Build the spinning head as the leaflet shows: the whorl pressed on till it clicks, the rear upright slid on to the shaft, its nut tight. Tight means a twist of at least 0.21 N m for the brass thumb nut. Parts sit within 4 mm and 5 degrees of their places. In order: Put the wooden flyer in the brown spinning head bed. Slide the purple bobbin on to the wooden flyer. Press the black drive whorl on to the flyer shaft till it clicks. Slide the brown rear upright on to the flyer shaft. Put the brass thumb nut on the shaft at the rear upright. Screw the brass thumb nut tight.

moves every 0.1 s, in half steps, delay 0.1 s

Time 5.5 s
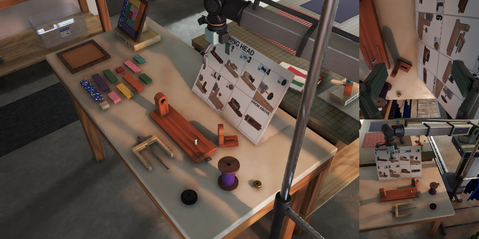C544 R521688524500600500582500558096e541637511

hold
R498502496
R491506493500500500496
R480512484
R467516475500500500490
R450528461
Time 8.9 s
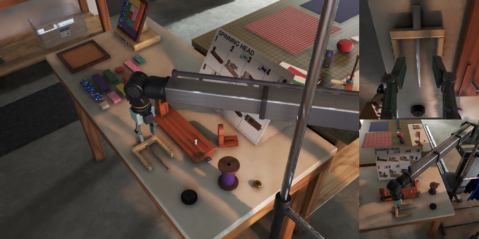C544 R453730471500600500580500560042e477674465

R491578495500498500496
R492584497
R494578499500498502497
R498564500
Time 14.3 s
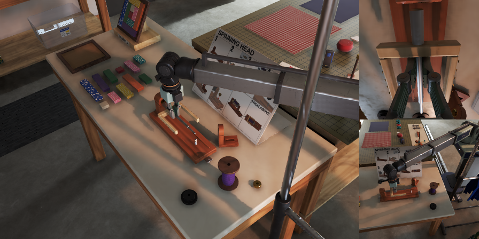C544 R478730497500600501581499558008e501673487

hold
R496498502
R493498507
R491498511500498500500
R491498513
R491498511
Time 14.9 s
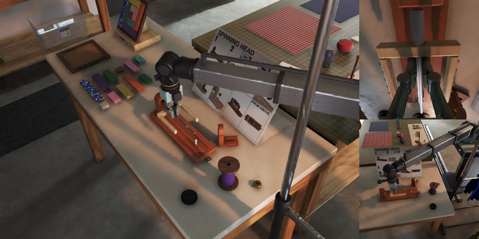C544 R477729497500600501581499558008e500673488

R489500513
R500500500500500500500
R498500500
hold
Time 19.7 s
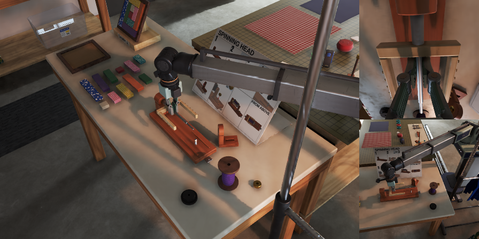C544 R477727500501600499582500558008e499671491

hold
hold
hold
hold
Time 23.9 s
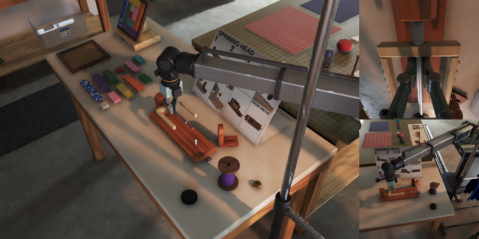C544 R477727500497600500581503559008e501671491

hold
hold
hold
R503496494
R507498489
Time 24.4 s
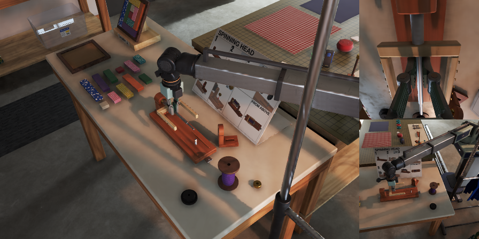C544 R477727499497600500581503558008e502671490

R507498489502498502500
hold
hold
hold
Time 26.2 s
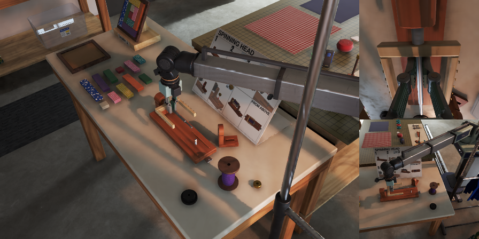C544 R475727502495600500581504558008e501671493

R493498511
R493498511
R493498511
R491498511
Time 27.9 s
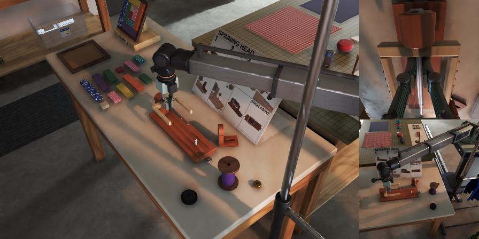C544 R472727506495600500581504558015e498671497

hold
R500494500
R500478500
R502456498500502500505
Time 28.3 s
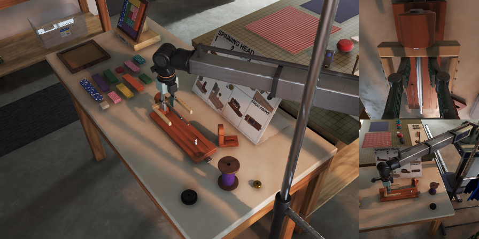C544 R472727506495600500581504558028e498671497

R509432491496506500500
R524424475490514503510
R544438455481528506500
R562462435471540509503
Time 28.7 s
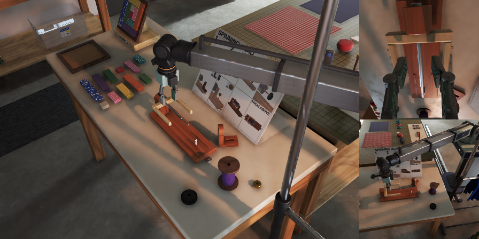C544 R474716504494600497584506554039e499663496

R571484425465548512500
R574494418463552512503
R576498418463552512500
R576498420463554512504
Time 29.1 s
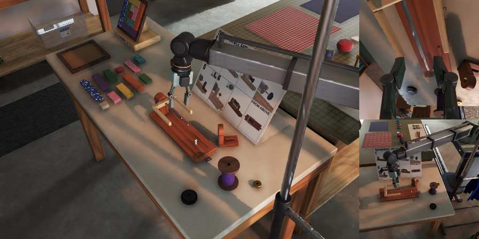C544 R486713492485597482594519528045e514660493

R576496420461554512500
R576496420461554512505
R574496420461552512500
R572498420463552512504
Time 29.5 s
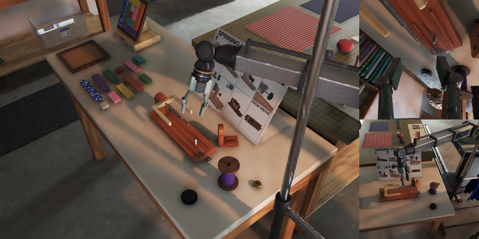C544 R498713479471590468596528493055e534663487

R570500421463552512500
R571500423463552512505
R571500423461552512500
R571498425461552512504
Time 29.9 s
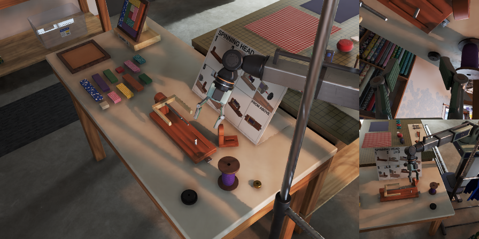C544 R510713466455580461587530460064e555668479

R573498424461554512500
R573502424463554512500
R575508424463554512500
R575520424463552512505
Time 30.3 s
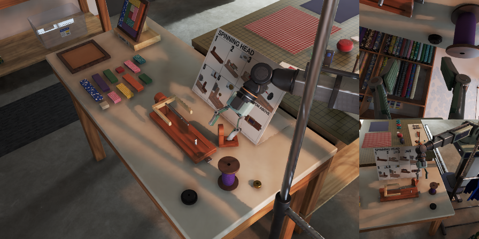C544 R521713454437568462568523430068e577674467

R575536426463552512500
R571554428465550512503
R564568435469546511500
R555572446475538509500
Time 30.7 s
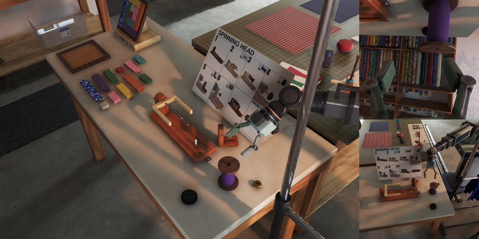C544 R533719441423556470543509410076e598684451

R542566462481528506500
R528550475486518503500
R515530486
hold
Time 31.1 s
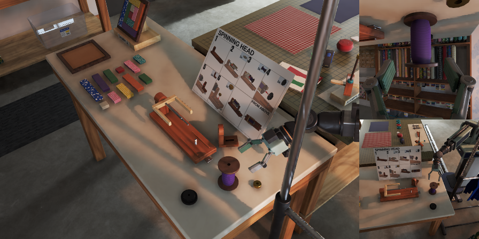C544 R540729435417550476527500404076e610695441

hold
hold
R492506497500500500503
R479514494500500500494
R461526490
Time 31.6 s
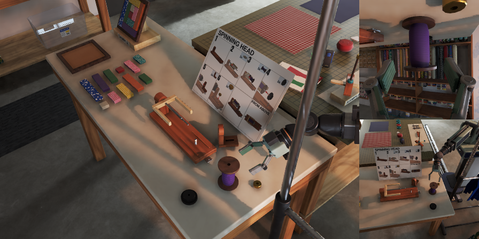C544 R540730434416550477527500404078e611697440

R444534486500500500485
R438538482
R438538482500500500496
R448532485
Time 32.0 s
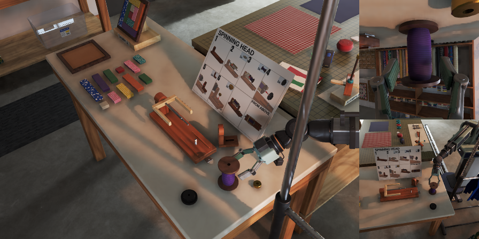C544 R531736432416550477527500404062e603701438

R461524488
R477516494
R490508497
hold
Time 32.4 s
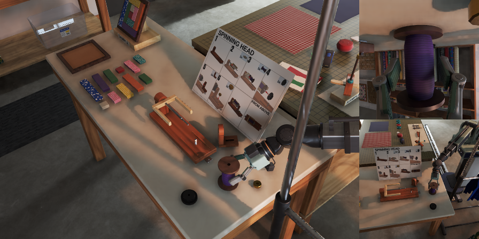C544 R525740430416550477527500404060e596705437

hold
R500500500500500500460
R500500500500500500460
R500500500500500500460
hold
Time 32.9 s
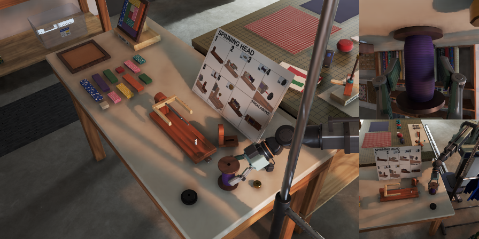C544 R525740430416550477527500404057e596706437

R500500500500500500460
R500500500500500500490
R500500500500500500490
R500500500500500500490
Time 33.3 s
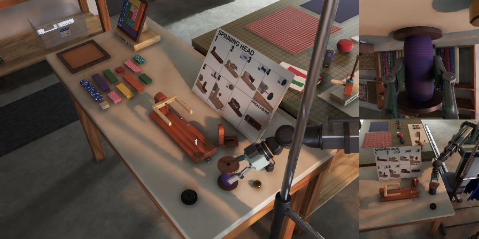C544 R525740430416550477527500404041e596706437

hold
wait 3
R500482502
R498462504504498498500
R493442509516488494500
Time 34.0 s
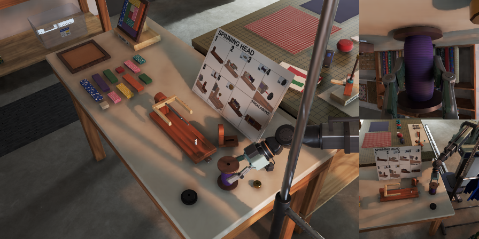C544 R525739430416550477527500404040e596705437

R487434515529476489500
R484448522541464486500
R483466528547458483500
R483486530551456483500
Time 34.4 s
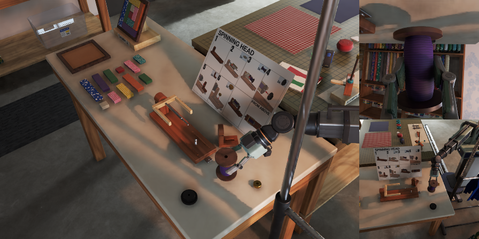C544 R523729433423559475540513409040e591694439

R483494530553454483500
R483498528554454480500
R483498530554454480500
R481498530554454480500
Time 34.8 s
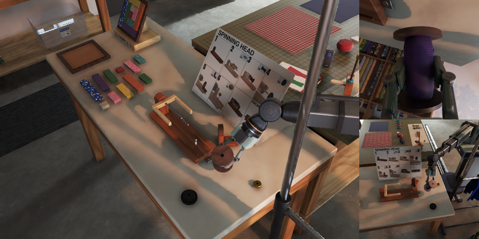C544 R520728437436573476564532430040e582686444

R481498532554454480500
R479498530554454480500
R479498532554454480500
R477498532554454480500
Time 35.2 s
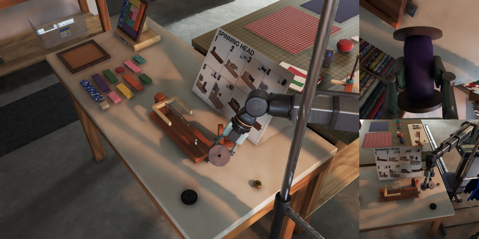C544 R517728442450586486582541461040e571680444

R476496537555454482500
R474496539555454482500
R472496541552454481500
R470494543552454481500
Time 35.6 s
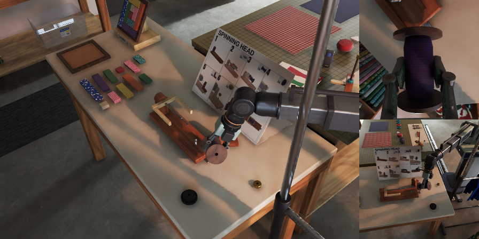C544 R513727448461592502592539497040e560676442

R468494545554454480500
R467492550555454482500
R467494552555454482500
R465494554555454482500
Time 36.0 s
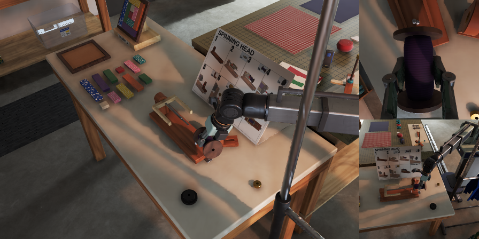C544 R508727456469593521592524532040e551674439

R463498554553456483500
R467508550541466486500
R470518543527478489500
R481518528
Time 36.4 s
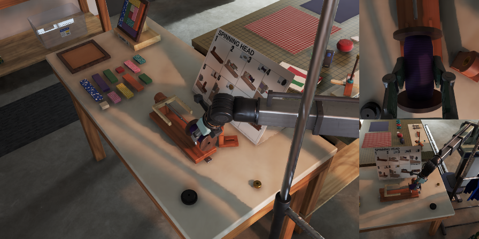C544 R502727465470587538583504556040e544677438

R489512515
hold
hold
hold
R500500502
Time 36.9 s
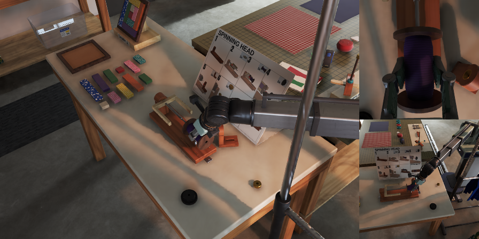C544 R500729467471586541581500558040e541679439

R496500504502500502500
R495500507
R493498509
R493498511500500500500
R491498511
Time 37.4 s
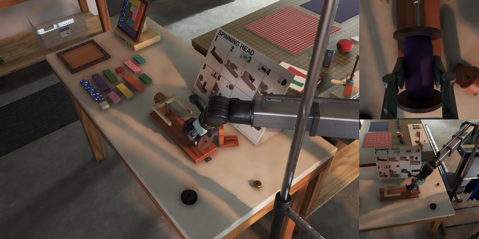C544 R500729469470586542581500558040e541680440

R491500511
R491500511
R491500511
R491500511
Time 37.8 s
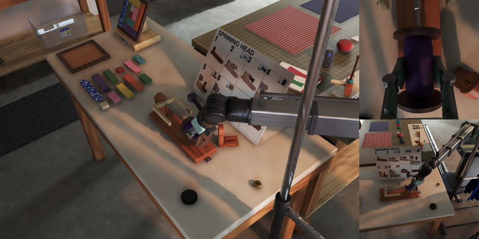C544 R498729470470586541581500558040e540680442

R491498513
R491498513
R491498513
R491498513
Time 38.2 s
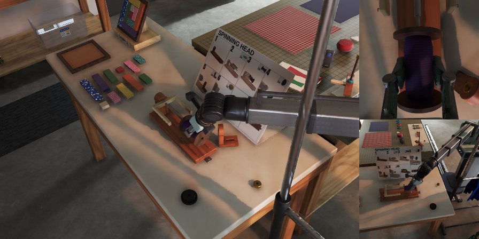C544 R497729472470586541581500558040e538680443

R491498511
R491498511
R491500511
R491500511
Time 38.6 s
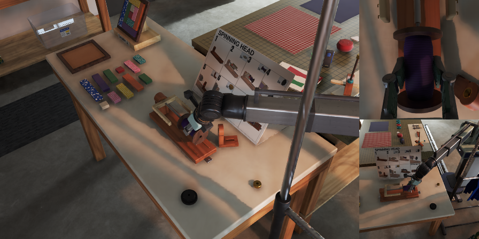C544 R495729474470586541581500558040e537679445

R491500513
R491500511
R491498513
R491500511
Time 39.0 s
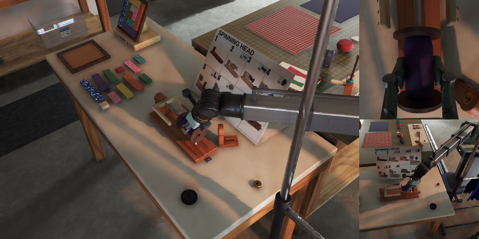C544 R494729476470586541581500558040e535679447

R491500513
R491500511
R489502513
R500500500
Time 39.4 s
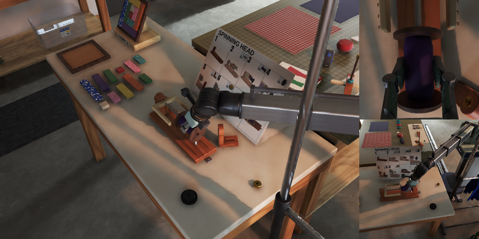C544 R493728477471586541581500558040e534679448

hold
hold
hold
hold
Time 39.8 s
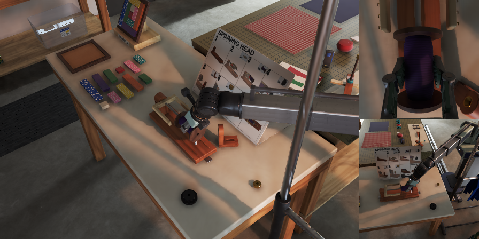C544 R493728477470586541581500558040e534679448

hold
R504500496
R507500491
hold
R505500493
hold
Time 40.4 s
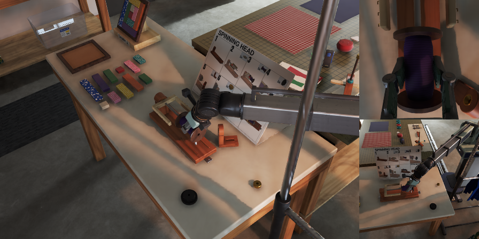C544 R494728476470586542581500558040e535679447

hold
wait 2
R498500504
R497500506
R495500509
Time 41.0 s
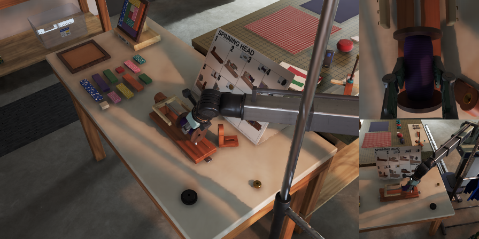C544 R494729476470586541581500558040e535679447

R493500509
R493500509
R493500511
R493500511
